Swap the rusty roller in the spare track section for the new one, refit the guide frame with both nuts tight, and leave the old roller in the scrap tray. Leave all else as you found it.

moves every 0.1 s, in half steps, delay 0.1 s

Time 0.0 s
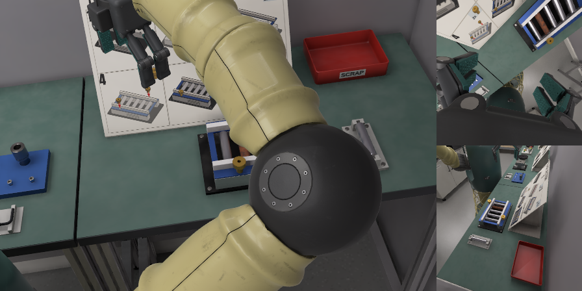C548 R456641427500600500563500422112e514595322

hold
R508506500500504500500
R520518500500512500500
R534532498500520500500
R547542494500524500500
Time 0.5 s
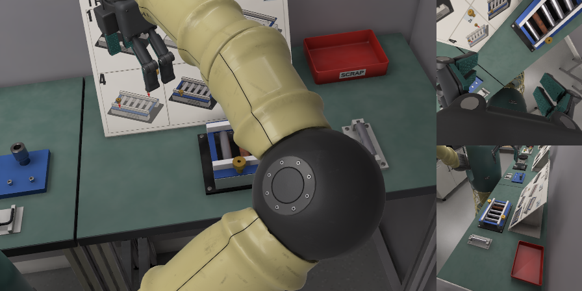C548 R460645427500600500556500417112e516596321

R552548494500528500500
R551546495500530500500
R550546499500528500500
R555548502500528500500
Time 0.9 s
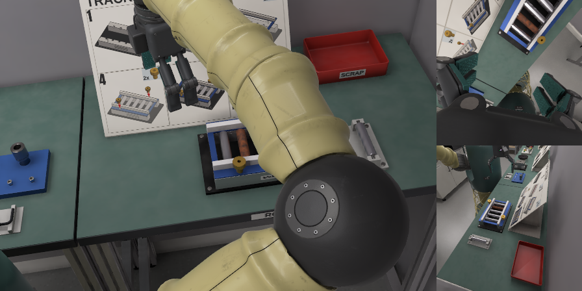C548 R471655426500600500536500407112e520600316

R558550500500530500500
R555548494501530499500
R544538494501524499500
R531528495499516499500
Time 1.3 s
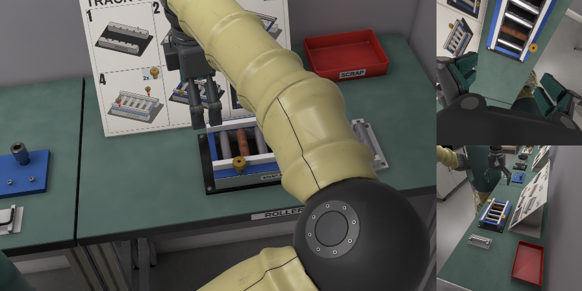C548 R483666425500600500515500401112e524604312

R517518497499510499500
R506506500
hold
hold
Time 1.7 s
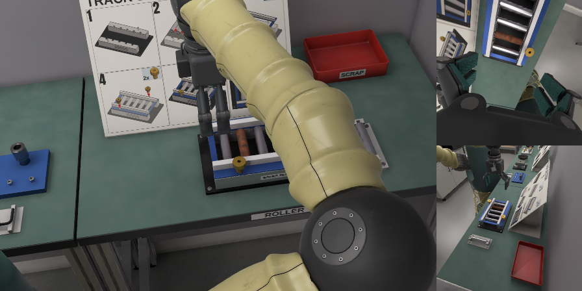C548 R486668425500600500511500401112e524604311

R500500500500500500491
R504508493
R510516487500500500475
R516526482
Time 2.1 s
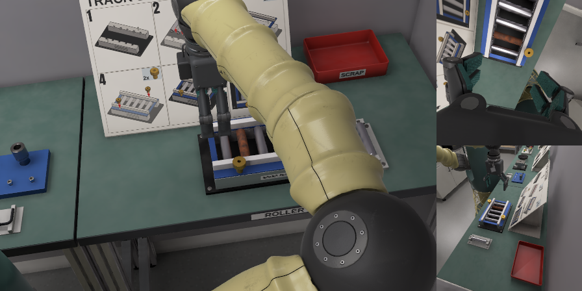C548 R487670423500600500511500401087e525605310

R520532478500500500483
R525534474
R526534472500498500485
R525536474
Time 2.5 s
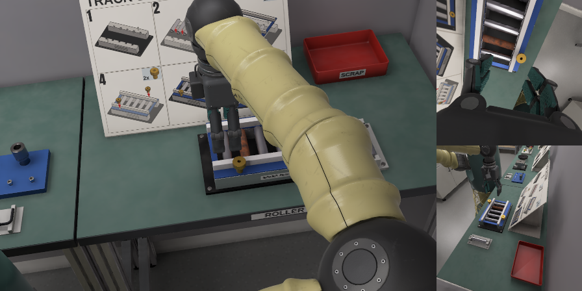C548 R492677418500600500512500401054e529609304

R522534476500500500493
R516526482
R512516486
R506508494
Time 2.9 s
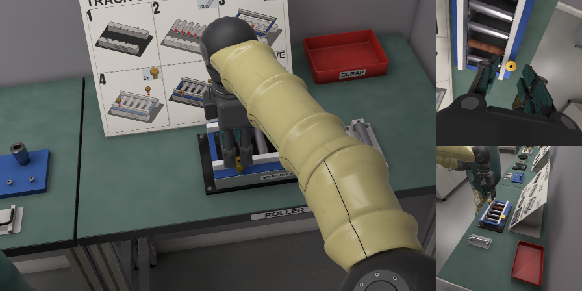C548 R496683413500600500511500401047e532613299

hold
hold
hold
hold
R500502500500500500503
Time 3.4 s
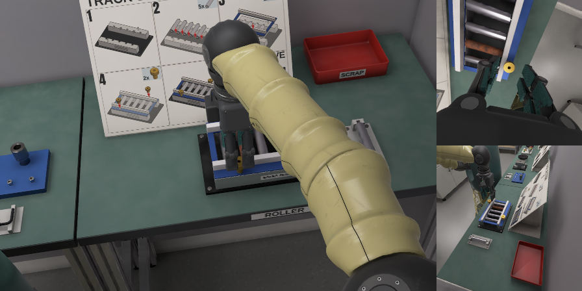C548 R496684413500600500511500401047e532613299

R500504500500500500503
R500508500500500500496
R500510500
R500510500500500500491
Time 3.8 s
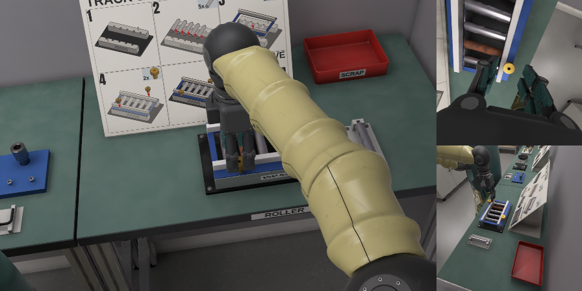C548 R496685413500600500512500401044e532613299

R499510499
R499510499
R499510499500500500497
R500510500
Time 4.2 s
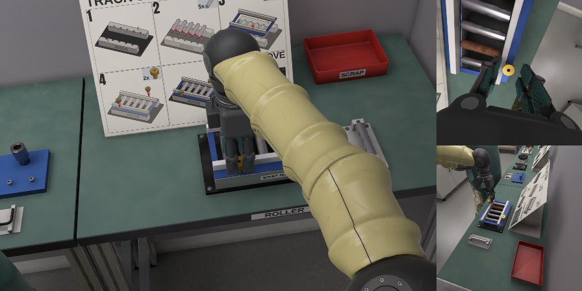C548 R496688413500600500512500401038e533614299

R500510503
R500510503
R499508501
R499506499
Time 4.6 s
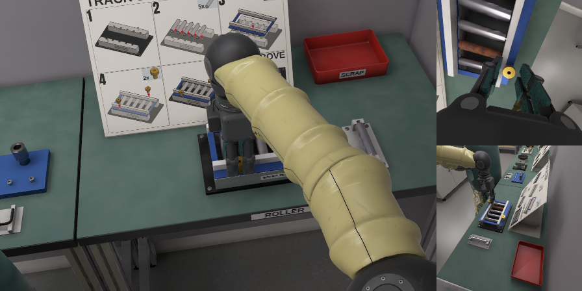C548 R496690413500600500512500401037e533615300

R500502500500500500503
R500500500500500500503
R499500501500500500497
hold
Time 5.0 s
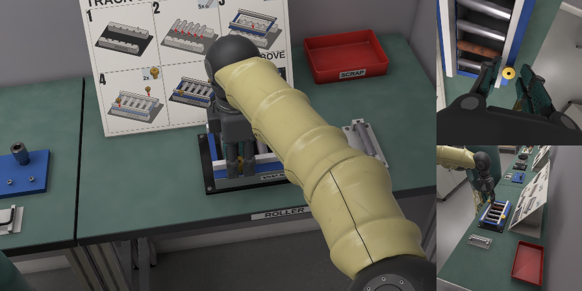C548 R496690413500600500512500401037e533615300

hold
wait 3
R500500500500500500464
hold
hold
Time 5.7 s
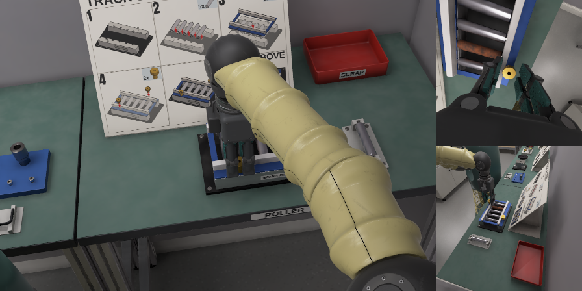C548 R496690413500600500512500401024e533615300

hold
hold
hold
hold
R500498500
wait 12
R500498500500494500500
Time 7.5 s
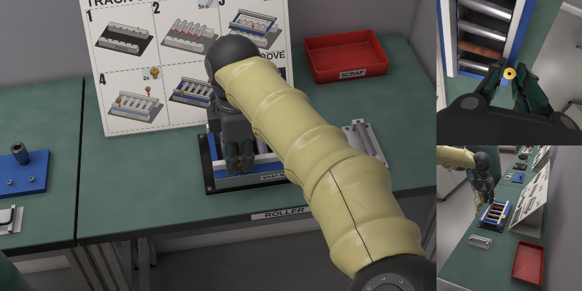C548 R496690413500600500512500401023e533615300

R500498500500482500500
R499498501500472500500
R499498501500470500500
R499498501500470500500
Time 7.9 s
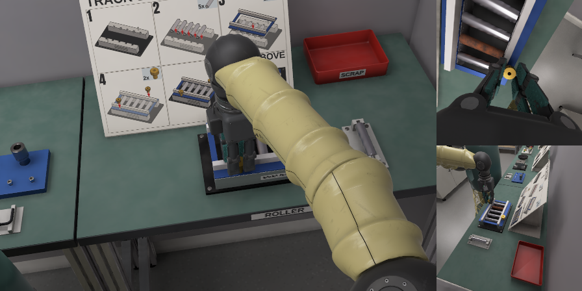C548 R496690413500600500529500404023e534617300

R499498499500470500500
R499498499500470500500
R499498499500468500500
R499498501500468500500
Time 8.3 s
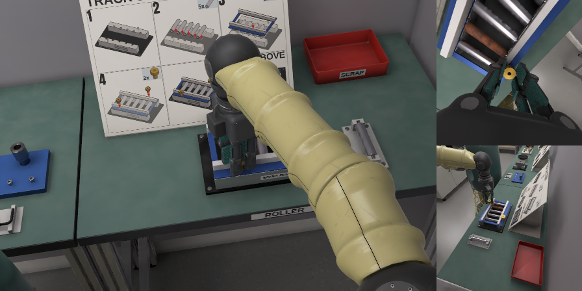C548 R496690413500600500551500414022e536620300

R499498501500470500500
R500498500500470500500
R500498500500470500500
R500498500500470500500
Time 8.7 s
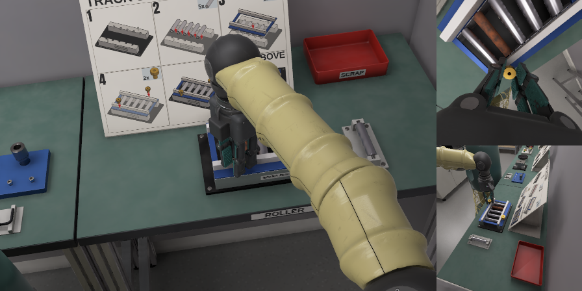C548 R496690413500600500569500428023e537622300

R500498500500470500500
R500498500500470500500
R500498500500470500500
R500498500500470500500
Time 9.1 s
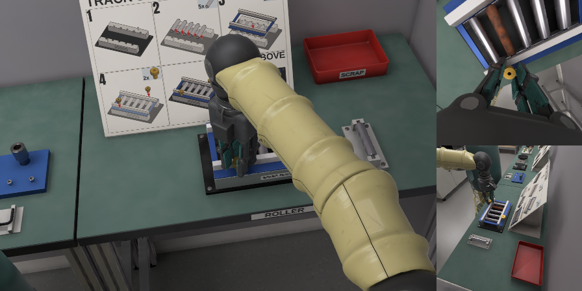C548 R496690413500600500584500446022e538624301

R500498500500470500500
R500498500500476500500
hold
hold
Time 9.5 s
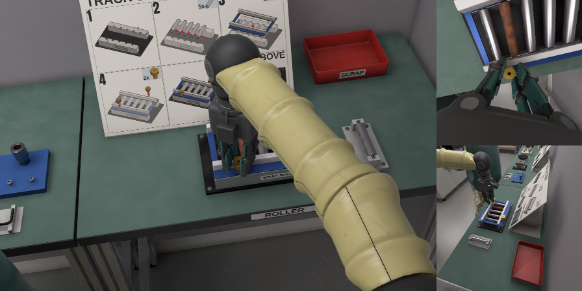C548 R496690413500600500592500461022e538626301

R500500500500500500514
R500500500500500500513
hold
hold
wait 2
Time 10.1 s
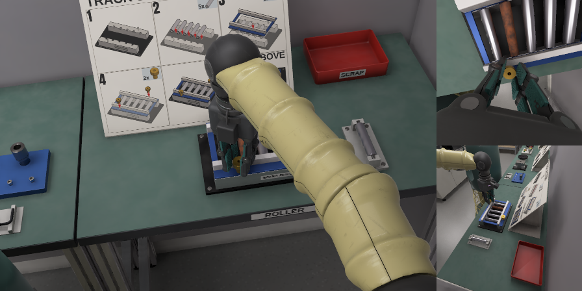C548 R497690413500600500592500461038e538626301

hold
hold
hold
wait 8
R499498501500512500500
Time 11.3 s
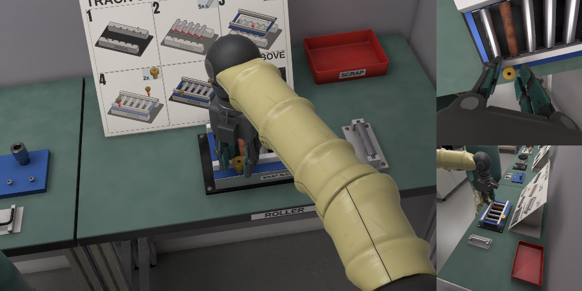C548 R497690413500600500592500461036e538626301

R499498501500536500500
R499500501500554500500
R500500500500560500500
R500498500500560500500
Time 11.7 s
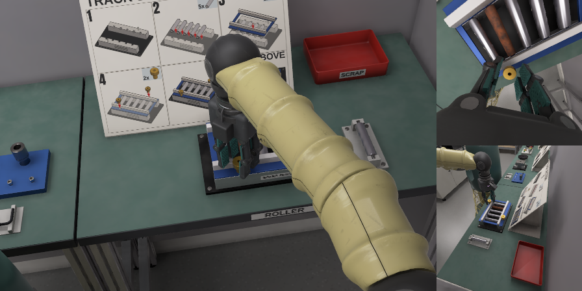C548 R496690413500600500572500431036e537622301

R500500500500560500500
R500500500500560500500
R500500500500560500500
R500498500500560500500
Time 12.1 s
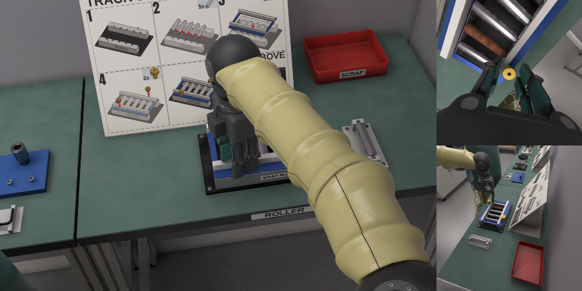C548 R497690413499600500533500406036e534617300

R499498499500560500500
R497500500500560500500
R499500501500558500500
R500498500500558500500
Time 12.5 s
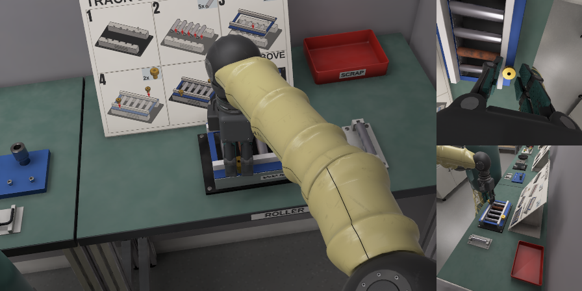C548 R496690413499600500488500401036e531612300

R500498500500560500500
R500498500500560500500
R500500500500560500500
R500500500500560500500
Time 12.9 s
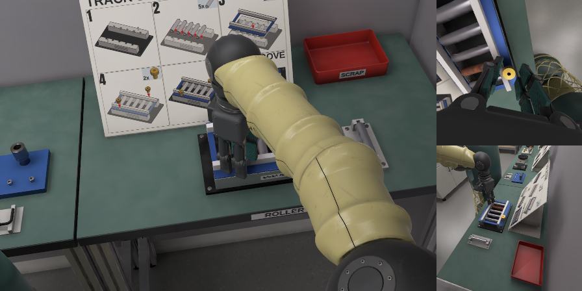C548 R497690413499600500444500417036e528607300

R500500500500560500500
R499498501500560500500
R499498501500560500500
R500498500500560500500
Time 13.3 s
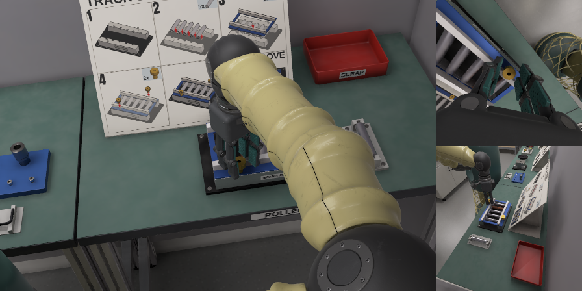C548 R497690413499600500413500451036e524601300

R500500500500560500500
R499500501499558499500
R499500501499558499500
R500498500500560500500
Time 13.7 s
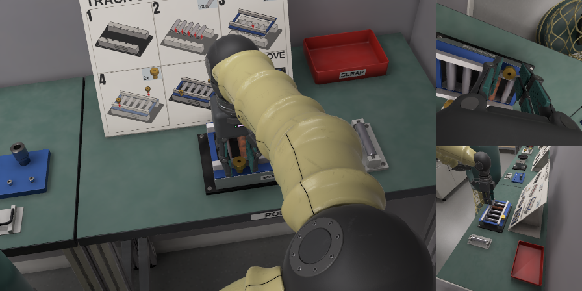C548 R497690414500600500400500495036e518594301

R500500500501560499500
R497498500500560500500
R497498500500548500500
R500500500500524500500
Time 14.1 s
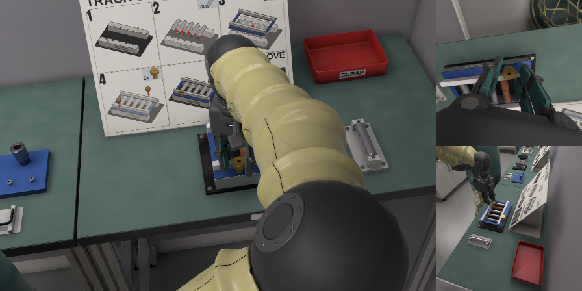C548 R496690413500600500407500537036e513588302

hold
hold
R500498500
hold
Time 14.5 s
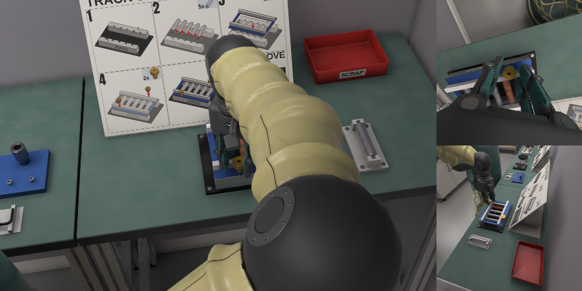C548 R497690413500600500408500540036e512588303

hold
R500500500
hold
hold
R500500500500500500464
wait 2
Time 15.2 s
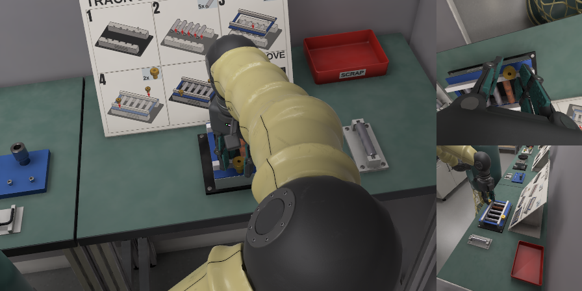C548 R497690413500600500408500540029e512588302

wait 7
R499500501
hold
hold
hold
hold
R500500500
hold
hold
hold
hold
R500500500500486500500
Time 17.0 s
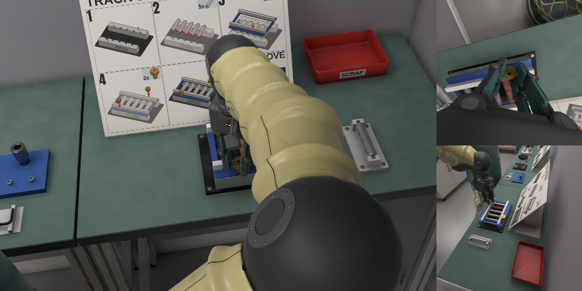C548 R497690413500600500408500539023e512588302

R499500501500456500500
R499500501500432500500
R500500500500424500500
R500500500500424500500
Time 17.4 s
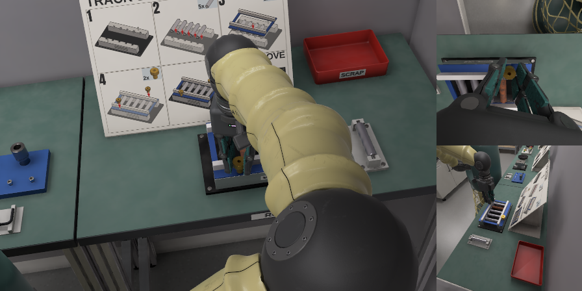C548 R497690413500600500400500503022e519595301

R500500500500424500500
R500500500500424500500
R500500500500426500500
R500500500500426500500
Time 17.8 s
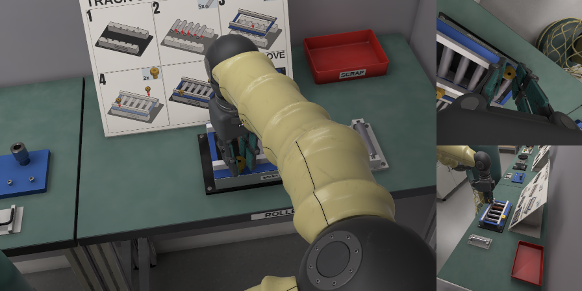C548 R497690413500600500415500447022e525603300

R500500500500424500500
R500498500501424501500
R500498500500426500500
R500498500500426500500
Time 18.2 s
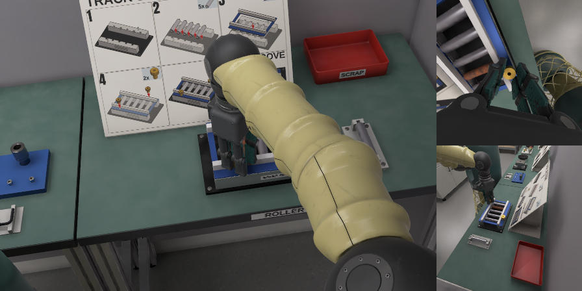C548 R497690413500600500458500409022e530610300

R500500500500424500500
R499500499500424500500
R499500499500426500500
R499498499500426500500
